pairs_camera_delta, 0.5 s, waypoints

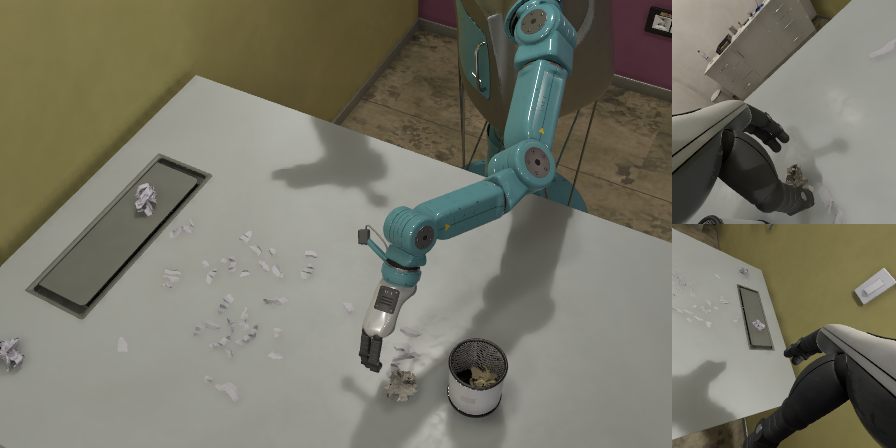R 20 -473 1635, 6 65 76, -96 23 -12, 96, tips 15 -12 123, 21 106 124, 4 106 125. L 76 208 1450, 6 65 75, 40 -71 58, 62, tips 15 -8 124, 21 -86 125, 4 -84 125. Camera 1344, -6 -65 -76

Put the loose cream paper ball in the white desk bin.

R: position x=+0 y=+0 z=+0 | L: position x=+39 y=+8 z=-9 rotation rx=-0.4 ry=-8.4 rz=-9.6 grip=+23 thumb thumb_x=+0 thumb_y=+10 thumb_z=+0 index index_x=+0 index_y=-10 index_z=+0 middle middle_x=+0 middle_y=-14 middle_z=+0
